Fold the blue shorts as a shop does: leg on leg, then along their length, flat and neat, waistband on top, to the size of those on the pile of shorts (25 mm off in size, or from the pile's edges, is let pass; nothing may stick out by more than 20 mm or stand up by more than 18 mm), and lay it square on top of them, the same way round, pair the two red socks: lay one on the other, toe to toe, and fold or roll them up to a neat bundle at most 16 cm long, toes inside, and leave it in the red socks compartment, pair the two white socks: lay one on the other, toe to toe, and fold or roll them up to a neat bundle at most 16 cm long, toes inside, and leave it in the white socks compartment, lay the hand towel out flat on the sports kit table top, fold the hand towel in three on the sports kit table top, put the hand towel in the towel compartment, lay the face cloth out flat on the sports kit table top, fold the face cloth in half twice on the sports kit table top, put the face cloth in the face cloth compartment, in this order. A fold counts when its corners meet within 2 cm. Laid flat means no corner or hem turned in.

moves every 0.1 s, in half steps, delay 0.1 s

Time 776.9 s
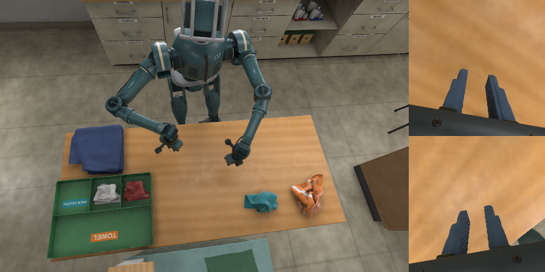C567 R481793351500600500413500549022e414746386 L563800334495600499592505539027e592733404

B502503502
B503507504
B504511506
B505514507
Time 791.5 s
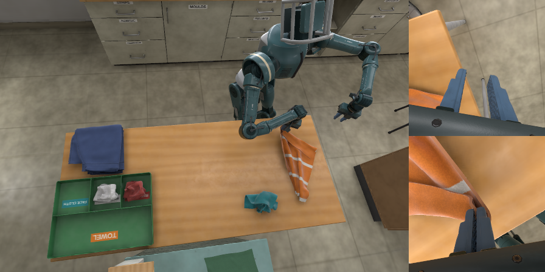C567 R649809394500600500405500531003e579761366 L731793405501600500592499461031e749725477

hold
hold
hold
L483500483498494499500
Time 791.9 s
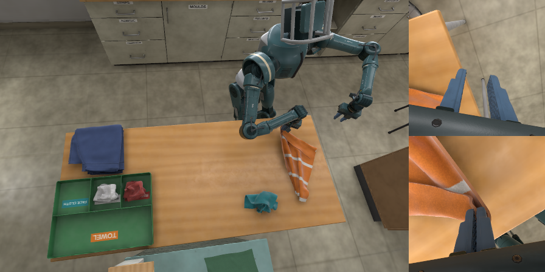C567 R649809394499600501405499531003e579761366 L731793405501600500592499461031e749725477

L464502464496486501500
L452506444494482500500
L446510433491478501500
L442512432491476501500
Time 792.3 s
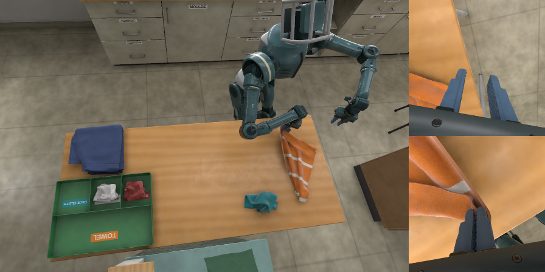C567 R649809394499600501405499531003e579761366 L723794396501600497595498470031e746726471

L443516435491476501500
L446520433489476500500
L448524432489476500500
L448528432487476500500
